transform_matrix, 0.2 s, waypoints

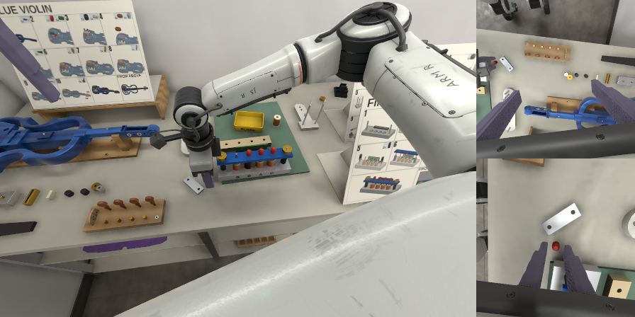R 432 -53 34, 0 -1 -100, 97 -25 0, 30. L 483 219 346, 0 0 -100, 0 100 0, 128. Base. Head -22 53. Camera 139 -28 510, 56 -22 -80, -37 -93 0
right matrix: 0.248 0.969 -0.003 0.432 0.969 -0.248 -0.007 -0.053 -0.007 -0.002 -1.000 0.034; gripper: 0.030
left matrix: -1.000 -0.001 0.000 0.483 -0.001 1.000 0.000 0.219 0.000 0.000 -1.000 0.346; gripper: 0.128
base: 0.000 0.000 0.000
head: -0.382 0.925

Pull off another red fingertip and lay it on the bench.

right matrix: 0.249 0.969 -0.003 0.433 0.968 -0.249 -0.006 -0.055 -0.007 -0.002 -1.000 0.079
